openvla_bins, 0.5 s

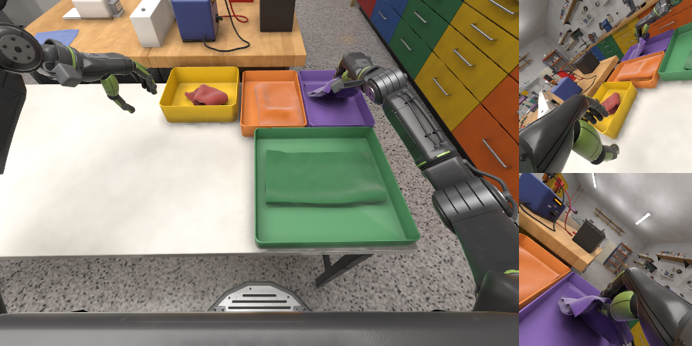R 250 -297 695, -6 1 100, -9 -100 1, 0, tips 15 37 126, 23 51 126, 4 51 126, -12 47 122, -28 49 109. L -291 -183 537, 12 42 90, -58 77 -28, 54, tips 15 -12 124, 21 -81 125, 4 -81 125, -13 -81 122, -27 -84 109. Base. Head 0 55. Camera 504, 0 -57 -82

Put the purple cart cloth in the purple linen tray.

126 144 132 120 132 135 0 128 128 128 128 128 128 128 128 128 128 128 128 128 128 128 128 128 128 128 128 128 142 128 128 128 128 128 128 128 128 128 128 128 128 128 128 128 128 128 128 128 128
